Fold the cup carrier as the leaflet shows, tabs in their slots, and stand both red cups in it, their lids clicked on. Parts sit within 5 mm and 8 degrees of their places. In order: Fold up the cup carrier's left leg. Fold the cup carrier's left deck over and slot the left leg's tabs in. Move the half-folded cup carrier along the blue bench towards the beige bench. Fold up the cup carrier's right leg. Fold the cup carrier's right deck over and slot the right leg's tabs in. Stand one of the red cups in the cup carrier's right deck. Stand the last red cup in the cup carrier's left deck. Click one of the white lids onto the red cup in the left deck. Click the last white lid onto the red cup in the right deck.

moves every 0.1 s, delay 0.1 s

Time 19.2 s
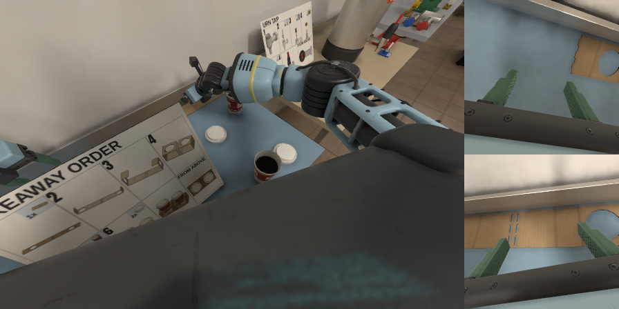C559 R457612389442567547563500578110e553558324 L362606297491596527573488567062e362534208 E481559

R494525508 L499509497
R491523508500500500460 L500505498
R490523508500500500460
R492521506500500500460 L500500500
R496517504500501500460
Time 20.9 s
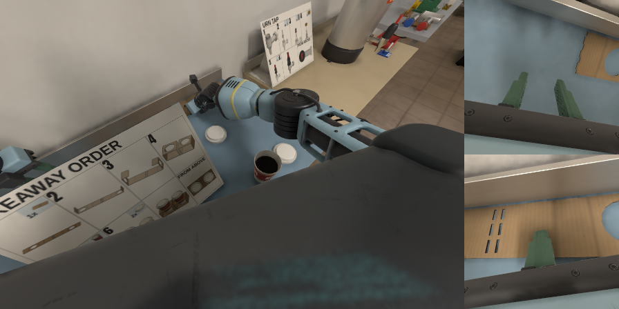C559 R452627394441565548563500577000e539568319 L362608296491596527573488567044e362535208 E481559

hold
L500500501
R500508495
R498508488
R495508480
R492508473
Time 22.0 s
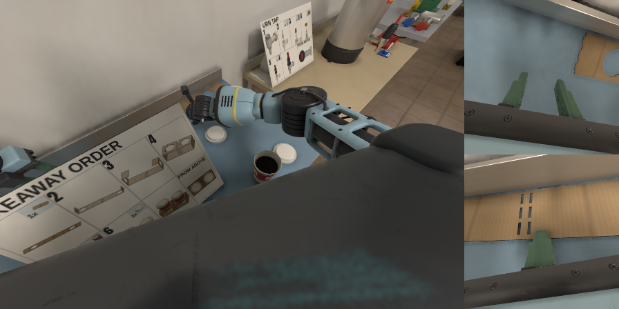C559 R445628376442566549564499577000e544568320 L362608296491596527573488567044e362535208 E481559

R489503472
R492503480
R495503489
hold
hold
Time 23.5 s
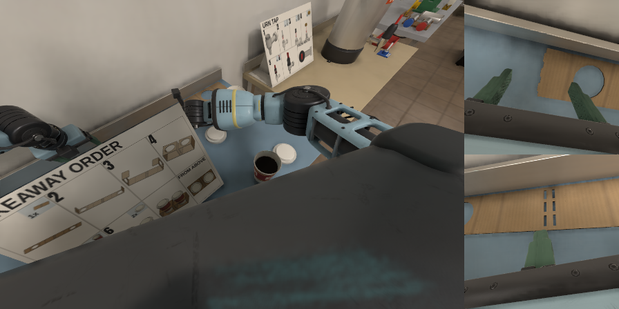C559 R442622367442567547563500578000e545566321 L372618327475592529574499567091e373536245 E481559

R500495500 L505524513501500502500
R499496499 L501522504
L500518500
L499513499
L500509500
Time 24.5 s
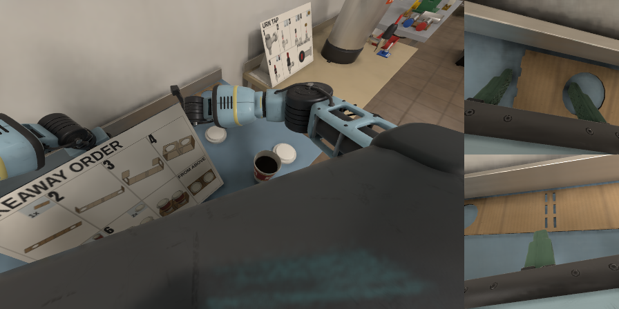C559 R442620367442567547563500578000e546566322 L374629333472591531574499568091e376543250 E481559

hold
R499500502
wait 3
L500505499498500501480
L500503500
hold
L500503499
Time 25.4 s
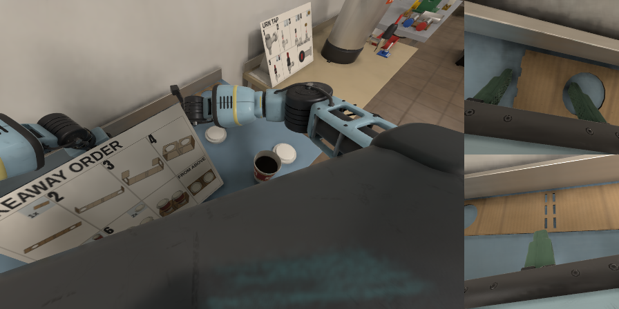C559 R442620367442567547563500578000e546566321 L374629333472591530574500568091e376543250 E481559

L498503494
R500501501 L496503488e495496494
L491503479e491494487
L490503475
L489503474e488502478
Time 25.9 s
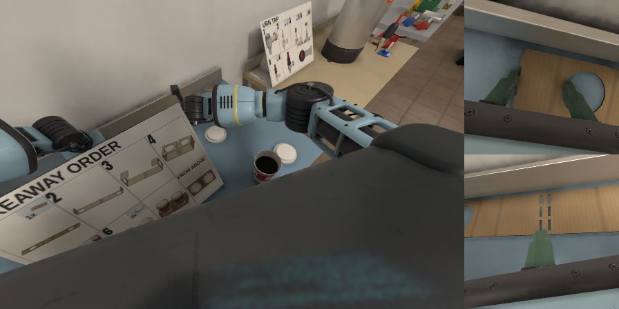C559 R442620367442567547563500578000e546565321 L372628327472591531574500568074e373540244 E481559

L489503475e487506474
L489503475
L490502475
L490502474
L490502476
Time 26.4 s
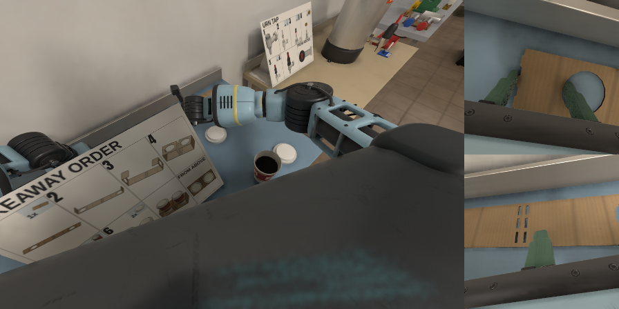C559 R442620367442567547563500578000e546565321 L367629314472591530574500568074e366542231 E481559

L491502480
L494502485
L497502492
L498502497
hold
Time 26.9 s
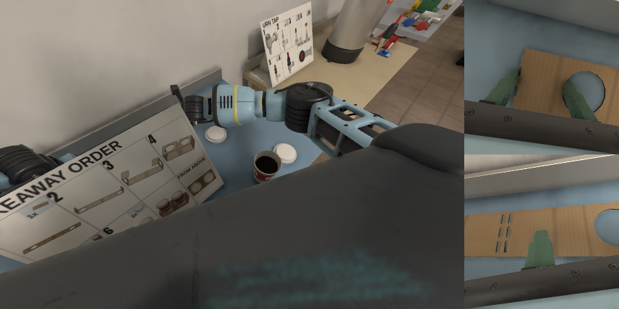C559 R442620367442567547563500578000e546565321 L364629306472591530574501568073e364542224 E481559

hold
L500501500499500500511
L500500501
L500496501
L501491502500500499500
L499488500499500493500
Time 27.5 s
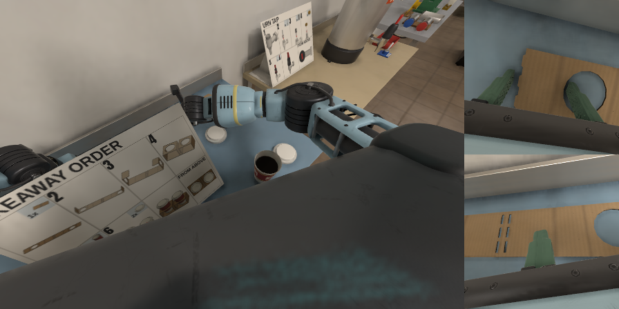C559 R442620367442567547563500578000e546565321 L364628306472592529574501568084e364541224 E481559

L497488499498500487500
L496490499499500487500
L498494499499500490500
L499497499499500494500
hold
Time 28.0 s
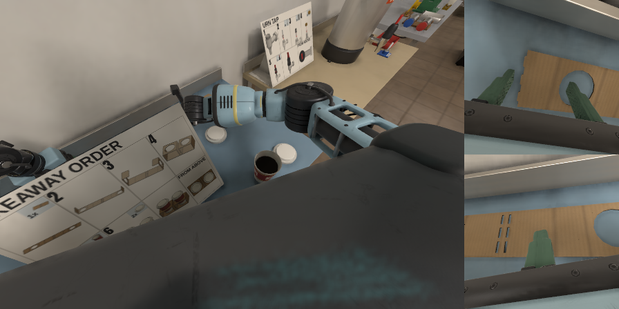C559 R442620367442567547563500578000e546565321 L363622306490596527573488568084e364540220 E481559

L500500500
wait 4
L500501499
hold
hold
hold
R499510501 L495505493500500500460
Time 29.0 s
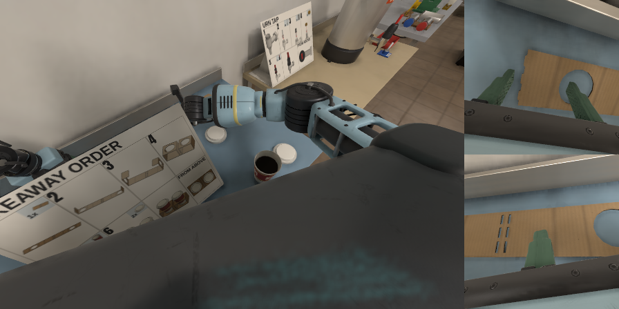C559 R442620367442567547563500578000e546565321 L363623306491596527573488568084e363540220 E481559

R498520501500501500500e493509495 L491511487e498501492
R498522500e492510495 L493514490
R498517500e495508496 L496513498
R500514501e497507496 L498512501
R501513500 L500508501
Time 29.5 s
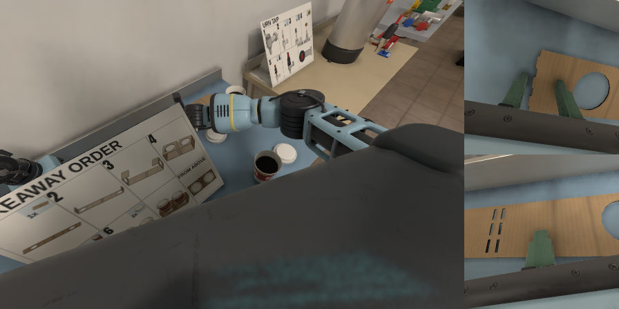C559 R440628368442566548563500578000e542570319 L360628302491596527573488568045e363541219 E481559

L500507501
hold
L500507501
hold
L500507502
R502512501 L502505504
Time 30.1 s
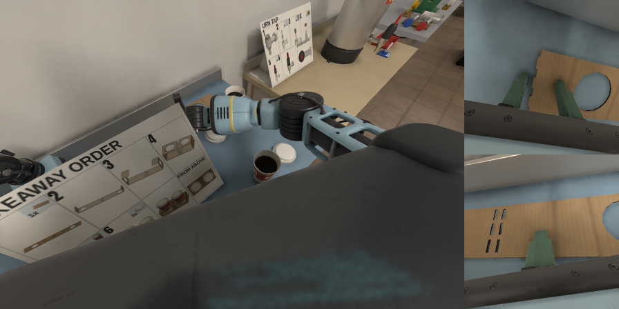C559 R440628368441565548563500578000e542570319 L359629303490596527573489568044e363542220 E481559

R502511501 L504503505
L505502507
L507501508
L507501508503500497500
L503499505504500496500
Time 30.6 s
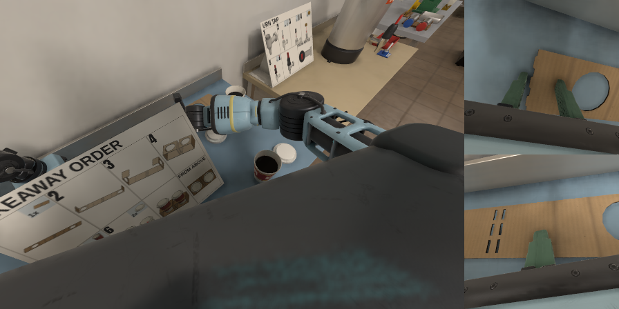C559 R440628368441565548563500578000e543570319 L362628304490596527573489568045e363542221 E481559

L502497504506500494500
L502494504508500491500
L503490505509500490500
L504488505510501489500
L505487505511501488500
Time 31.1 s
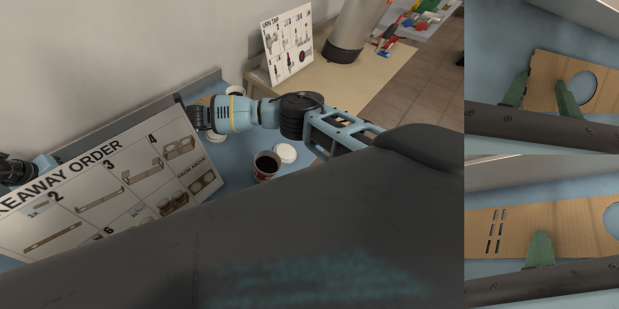C559 R441628369441565548563500577000e543570319 L362625305503593538570471566046e362543213 E481559

L505487505511500488500
L505487506511500489500
L505488507510500491500
L505490506507500492500
L504491505505500494500
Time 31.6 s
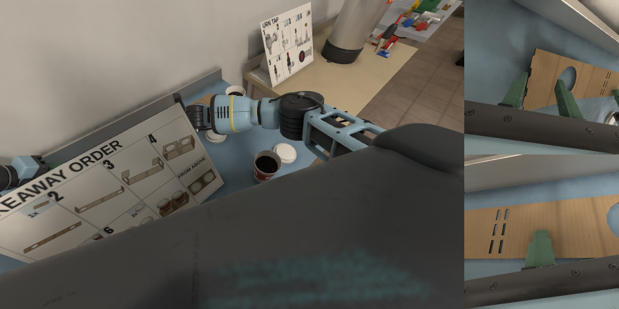C559 R440628368441565548563500578000e543570319 L363619306519582554562448558045e361545206 E481559

L502495503503500496500
hold
hold
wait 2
L499501502
hold
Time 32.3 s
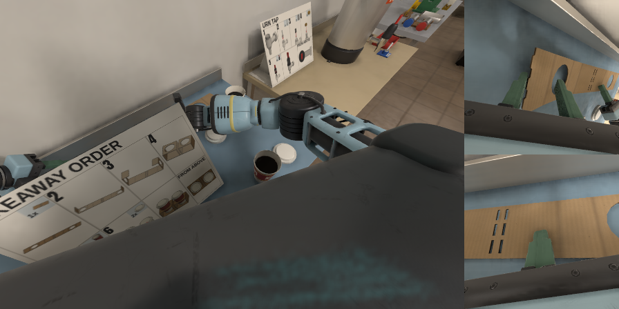C559 R440628368441565548563500578000e543570319 L364617307523579557560443556045e361545205 E481559

hold
hold
L500501501500500500460
L500501501500500500460
L500501501500500500463
hold
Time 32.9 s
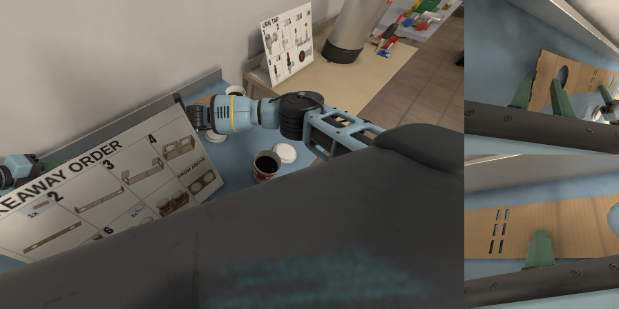C559 R440628368441565548563500577000e543570319 L364617307522579557560443556016e361545205 E481559

hold
hold
L498500500497500503500
L501497502494500506500
L504495504490500510500
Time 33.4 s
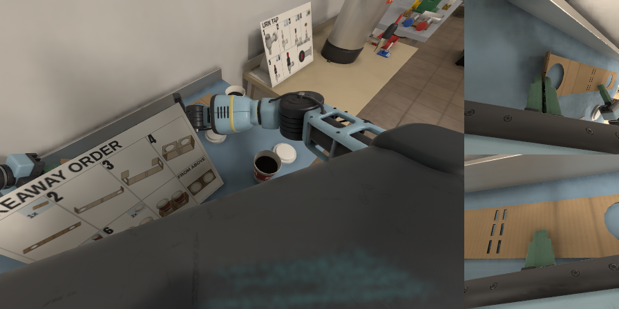C559 R440628368441565548563500577000e543570319 L365616308521580556561445557003e361544206 E481559

L506495506487500514500e502483525
L507497508485501516500e504483532
L506500508485501516500
L506504506485500515500
L505505506486500515500
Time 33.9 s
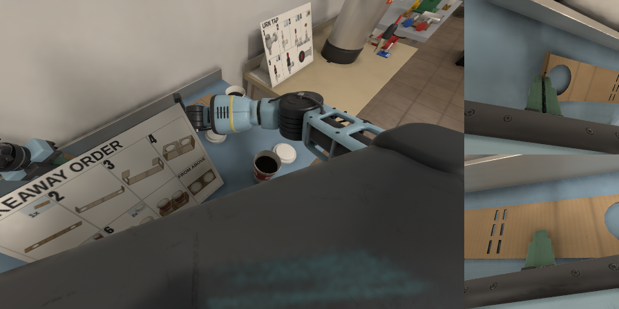C559 R440628369441565548563500577000e542570319 L368614310496595532571480567003e364537223 E481559

L505505507485501515500
L505504507485501516500
L506503507485500516500
L506504506485500515500e522495541
L505505506485501515500
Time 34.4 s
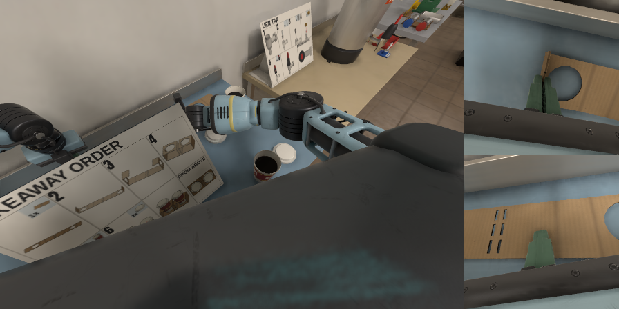C559 R440628369441565548563500578000e543570319 L371616313466594505571522567003e373533245 E481559

L505506506485500515500e525508537
L505507506485500515500e525516533
L505507506485500515500e529516534
L505500506489500512500
L505488506
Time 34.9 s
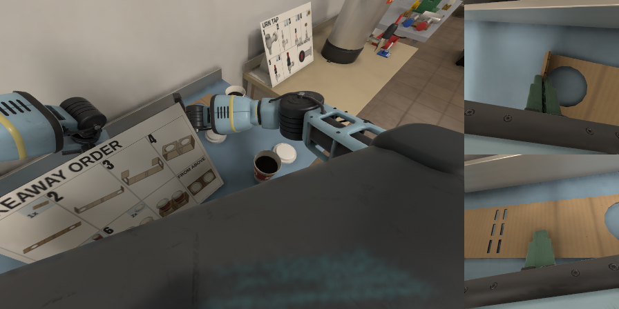C559 R440627368441565548563500578000e543570319 L374618315440578480559559555003e388539263 E481559

L507476508
L513467513
L519465520
L525469525502500498500
L528477528
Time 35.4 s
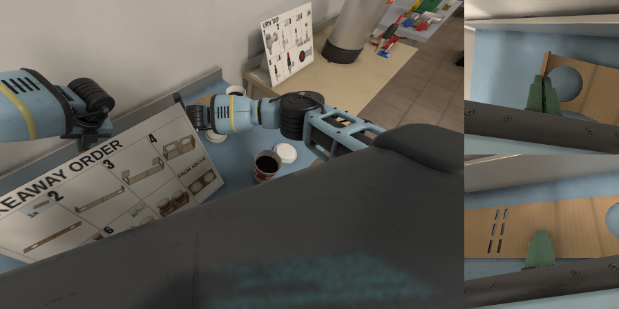C559 R440627368441565548563500578000e543570319 L380602321438576478557562554003e393531267 E481559

L531485531
L532494532
L532503533
L528509529
L521511523
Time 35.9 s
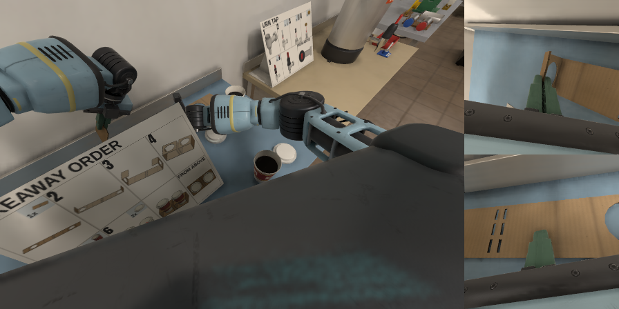C559 R440627368441565548563500578000e543570319 L397597337439576478558561554003e413536279 E481559

L506506510503501497500
L488495493507501493500
L475488481510500490500
L469490474511500489500
L468496471510499489500e444483455
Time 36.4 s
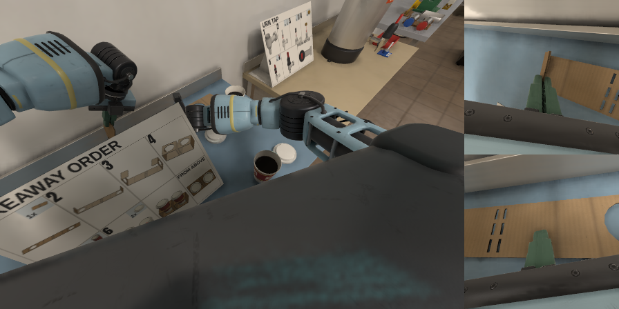C559 R441627368441565548563500578000e543570319 L395596335448584487564549559003e397530269 E481559

L468503470510499488500e449490452
L472507474509499490500
L484505485505499494500
hold
hold
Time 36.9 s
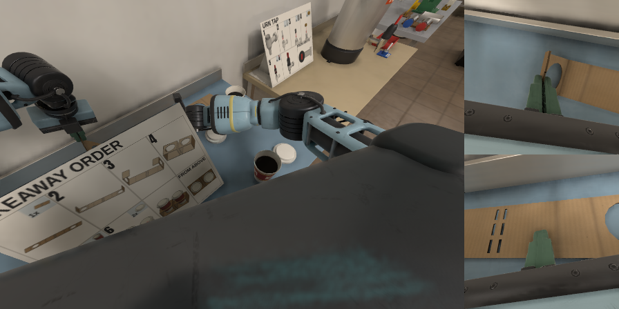C559 R441628369441565548563500577000e543570320 L382597323462593500570528565003e380528253 E481559

hold
hold
L499501500500500500538
hold
hold
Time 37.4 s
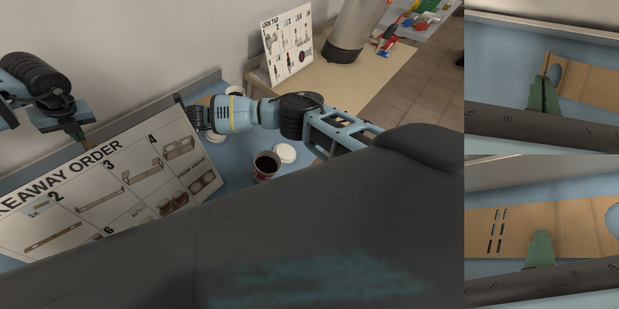C559 R440628369441565548563500577000e543570319 L382597323462592500570529565013e379528252 E481559

hold
hold
hold
L500500502
L501489504
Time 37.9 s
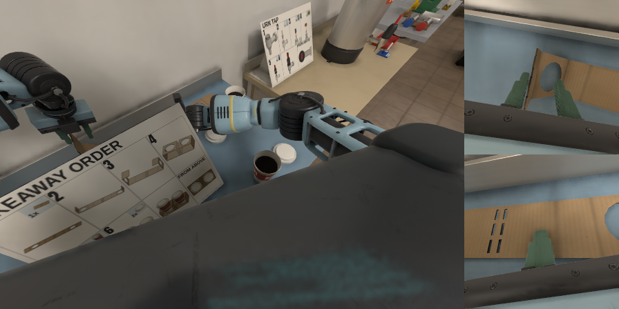C559 R440628369441565548563500578000e543570319 L382597323462592500570529565041e379528253 E481559

L501477505500501499500
L495476499507501492500
L487484491514500485500
L481493484517500481500
L480500482518500479500
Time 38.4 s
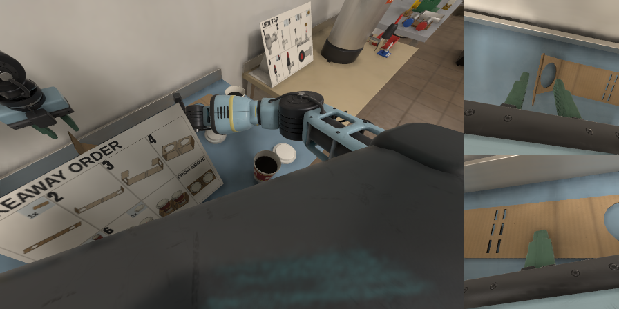C559 R440628369441565548563500578000e543570319 L378587320480596517574504567041e370527237 E481559

L482506484519500479500
L485510487518500479500
L488514489518500479500
L490516491518500480500
L491515493515500483500
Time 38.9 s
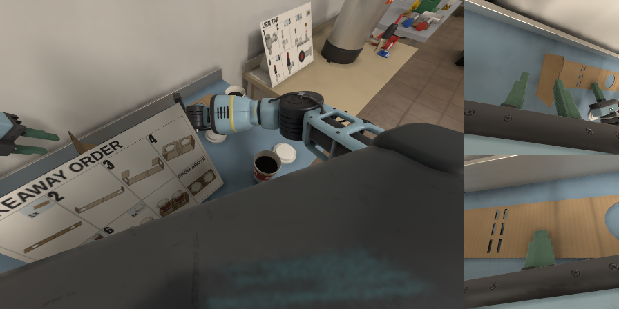C559 R440628368441565548563500578000e543570319 L370592312516585550565453560041e362539209 E481559

L493511495512500487500
L496506498507500493500
hold
L500501502500500499500
hold
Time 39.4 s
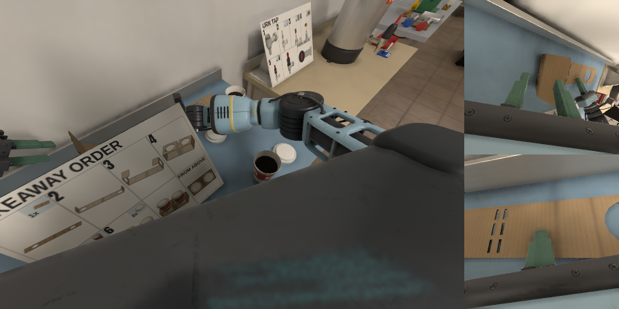C559 R440628368441565548563500578000e543570319 L368595311526576560558438553041e361542203 E481559

hold
L502513503
L506524506
L513529512e500502516
L518526517501500499500e501503520
